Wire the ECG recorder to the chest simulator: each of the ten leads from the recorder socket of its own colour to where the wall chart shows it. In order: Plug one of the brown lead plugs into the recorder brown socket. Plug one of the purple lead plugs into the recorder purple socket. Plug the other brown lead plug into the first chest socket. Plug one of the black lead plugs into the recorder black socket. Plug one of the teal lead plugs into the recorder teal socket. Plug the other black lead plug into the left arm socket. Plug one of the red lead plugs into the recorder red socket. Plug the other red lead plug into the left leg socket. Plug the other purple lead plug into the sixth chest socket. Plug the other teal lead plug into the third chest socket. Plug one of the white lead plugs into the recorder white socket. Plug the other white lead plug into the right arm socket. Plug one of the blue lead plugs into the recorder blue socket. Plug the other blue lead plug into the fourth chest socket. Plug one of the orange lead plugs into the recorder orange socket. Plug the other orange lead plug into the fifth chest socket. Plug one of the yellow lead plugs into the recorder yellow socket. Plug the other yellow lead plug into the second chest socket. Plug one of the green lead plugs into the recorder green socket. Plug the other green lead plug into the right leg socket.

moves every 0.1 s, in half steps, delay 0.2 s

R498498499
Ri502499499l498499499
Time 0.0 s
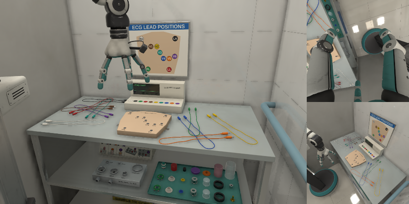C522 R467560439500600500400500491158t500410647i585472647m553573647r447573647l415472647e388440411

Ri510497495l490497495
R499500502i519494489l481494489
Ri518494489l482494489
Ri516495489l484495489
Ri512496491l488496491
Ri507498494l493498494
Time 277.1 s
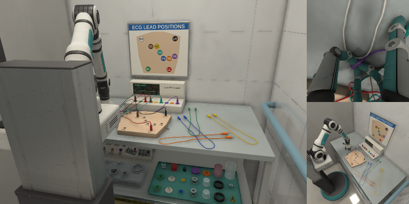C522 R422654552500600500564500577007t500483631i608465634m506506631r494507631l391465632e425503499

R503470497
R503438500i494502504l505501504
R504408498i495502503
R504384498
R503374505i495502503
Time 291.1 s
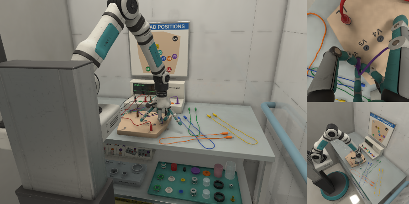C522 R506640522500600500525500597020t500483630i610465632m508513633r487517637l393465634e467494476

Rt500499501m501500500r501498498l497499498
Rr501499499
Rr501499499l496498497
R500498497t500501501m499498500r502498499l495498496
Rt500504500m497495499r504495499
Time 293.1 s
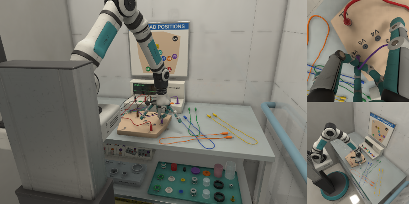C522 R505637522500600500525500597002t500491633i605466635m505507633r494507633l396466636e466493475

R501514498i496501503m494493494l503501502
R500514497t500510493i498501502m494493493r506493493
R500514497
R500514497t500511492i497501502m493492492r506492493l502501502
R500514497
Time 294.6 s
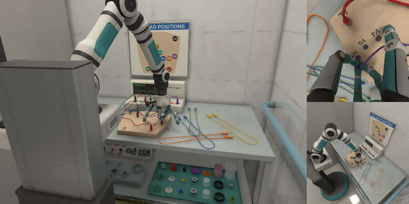C522 R506639522500600500525500597002t500492633i592470644m506507633r495508633l407470643e467494476

Rt500507492i504499497m495494492r504494492l496499498
Rt500492498i513496492m505507499r495507499l485495491
Rt500483499i516495490m510515499r491513500l484495490
Rt500481501i516495489m511515500r491512500l487496491
Rt500486502i511496491m508512501r492511501l490497492
Rt500494501m504505501l493498494
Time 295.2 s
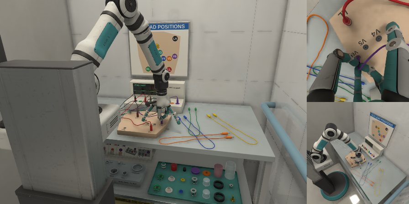C522 R506639522500600500525500597021t500481631i605466636m511515632r490515632l396466636e467494476

hold
R498496499
R498482499
R498460499
R497428500501498498500l498499498
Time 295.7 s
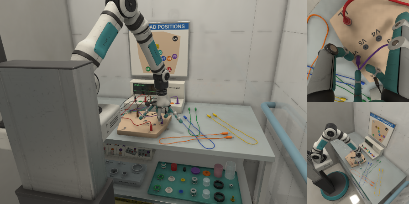C522 R506638522500600500525500597040t500472633i613463629m517522633r484523632l388464630e466493475

R490408502500492500500
R456420515500464500500
R420448529500434500500l500500499
R395476539500416500500
R390494542499412502500
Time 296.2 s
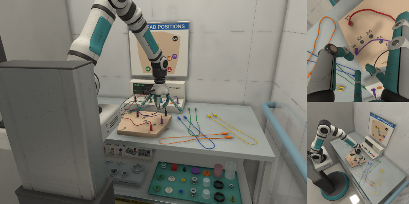C522 R499620524500600501506499600040t500472633i613463629m517522633r484523632l387463629e454484467

R390500542499410502500
R391500541500410500500l500500501
R391500541502412501500
R393502542500412503500l500500501
R393498545500412503500
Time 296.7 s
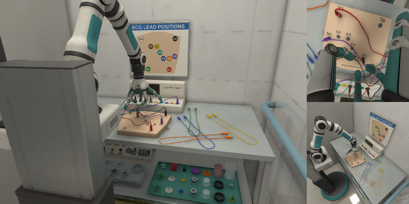C522 R470618536501600500431501572040t500472633i613463629m517522633r484523632l387463629e443482471

R390494548502412501500
R390494545502412501500l499500499
R390496542500412503500
R393498542500412503500
R395498542502410501500
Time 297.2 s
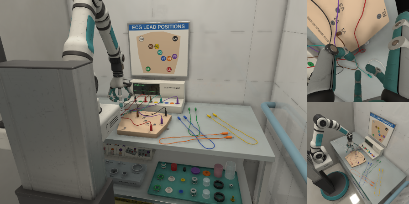C522 R440618548501600500400501498040t500472633i613463629m517522633r484523632l388464630e432484477

R395500542502410501500
R395502542500412503500
R397502543500412503500
R400504543502414501500
R406524538502420501500
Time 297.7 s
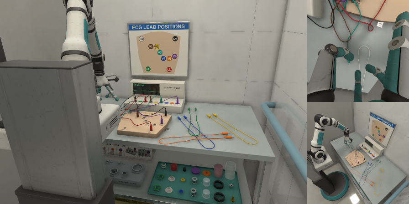C522 R411619560500600499434500425040t500472633i613463629m517522633r484523632l389464631e420490484

R419548530500432500500
R447572518502456501500
R475584508502480501500
R493576499502494501500
R500560497
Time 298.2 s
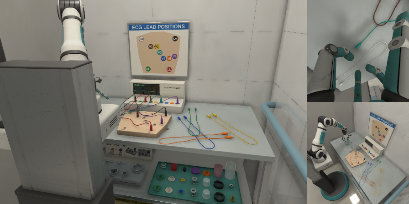C522 R390631568501600499487499401040t500472633i613463629m517522633r484523632l389464631e411502496

R503532497
R503510497
hold
hold
hold
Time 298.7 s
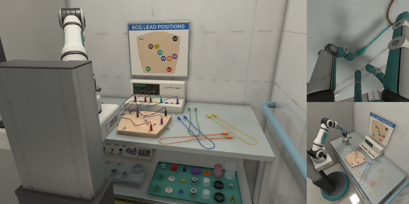C522 R390642568500600500489500401040t500472633i613463629m517522633r484523632l389464631e409506499

hold
hold
R504498498
hold
R503498497
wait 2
R513520498500490500500t500504500m498497500r502497500
R522540495500480500500t500506500m497496500r503496500
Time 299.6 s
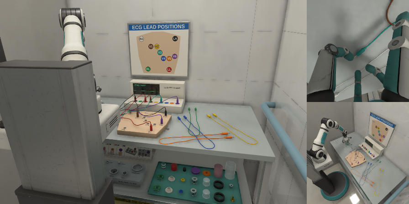C522 R390642568500600500488500401040t500472633i613463629m517522633r484523632l389464631e410506499

R524548497499480502500m497496500
R518540497502486501500t500505500m497496500r503496500
R511532499502492501500t500501499m499499499r501499499l499499499
R505522497t500505496i498501502m496495496r503495497l501500500
R501510498t500501500i500500499m499498500r501498500l499499498
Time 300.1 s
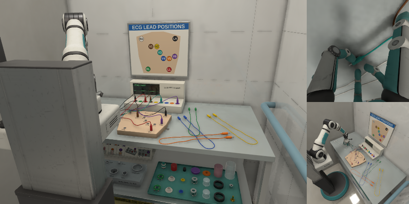C522 R395652568500600500502500400028t500478633i613463629m513518633r487518632l389464631e411512504

Rt500502499i499500501m498498499r501498499l499500499
Rt500505498i496501504m497496498r503496498l504502504
Rt500507495i494502505m496494496r504494496l506502505
Rt500507496m496495497
Rt500506497i494502506m496495497r504495497l506502505
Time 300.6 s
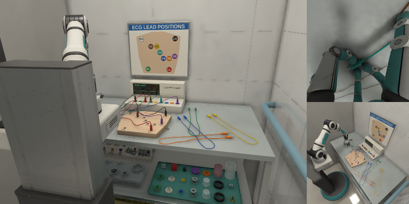C522 R395654568500600500503500400018t500483630i613463629m510514630r490514630l389464631e411513504

Rt500506498m496495498r503495498l506502505
Rm497495497r503495498
Rt500506497m496494496r504495497l506502505
Rt500507496i494502505m496493496r504494496l506502505
hold
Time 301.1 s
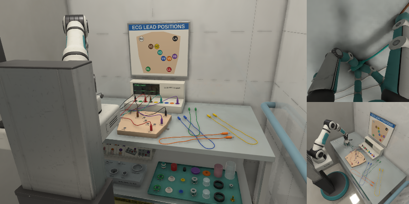C522 R395654568500600501503501400011t500487629i612464630m507511630r492511629l391465633e411513504

R501504496t500507496
Rm496493495r504493496
Rt500508495l506502505
hold
R502502494
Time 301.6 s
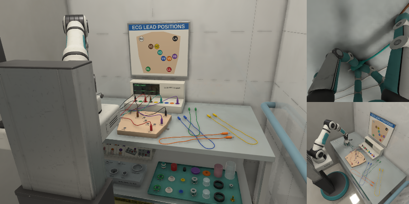C522 R395654568500600501503501400010t500488629i612464630m507511630r493511630l392465634e411513504

R501488496m496492494r505493495l507502505
R503468497i494501505l508502506
R501434498i494502505
R503404500t500509494i494502505m495492494l506501504
R501384498500502500500i494502505l504501502
